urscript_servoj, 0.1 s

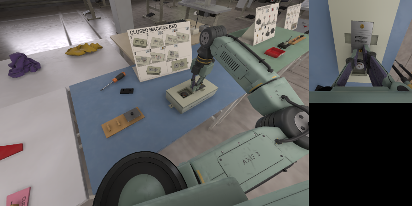R joints 88 99 -78 95 100 -101 -104, 624 -334 80, 0 0 -100, -92 -38 0, 14. Torso joints 618. Base. Head -13 51. Camera 231 -18 492, 62 -15 -77, -23 -97 0
servoj([1.5426, 1.7286, -1.3597, 1.6591, 1.7539, -1.7641, -1.8092])
rq_move(226)
set_torso([0.618])
set_base([0.000, 0.000, 0.0000])
set_head([-0.2349, 0.8845])

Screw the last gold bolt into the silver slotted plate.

servoj([1.5517, 1.7492, -1.3795, 1.6602, 1.7722, -1.7444, -2.3320])
set_base([0.000, 0.000, -0.0001])
set_head([-0.2335, 0.8841])
